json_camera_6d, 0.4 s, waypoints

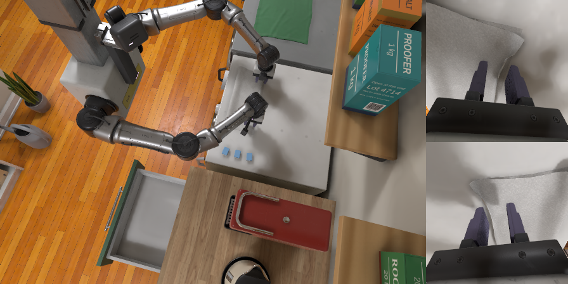R 173 -95 1248, 0 33 94, -97 -24 8, 30. L 238 -309 1326, 0 33 94, 98 21 -7, 30. Base. Camera 2036, 0 -33 -94
{"right": {"position": [0.173, -0.095, 1.248], "rotation": [-0.256, 0.910, -0.325, -0.967, -0.243, 0.083], "gripper": 0.030}, "left": {"position": [0.238, -0.309, 1.326], "rotation": [0.220, -0.919, 0.326, 0.976, 0.207, -0.074], "gripper": 0.030}, "base": [0.000, 0.000, 0.000]}

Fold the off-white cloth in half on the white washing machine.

{"right": {"position": [0.082, -0.068, 1.203], "rotation": [-0.248, 0.913, -0.325, -0.969, -0.233, 0.083], "gripper": 0.035}, "left": {"position": [0.226, -0.331, 1.313], "rotation": [-0.227, -0.917, 0.327, 0.974, -0.215, 0.073], "gripper": 0.033}, "base": [0.000, 0.000, 0.000]}
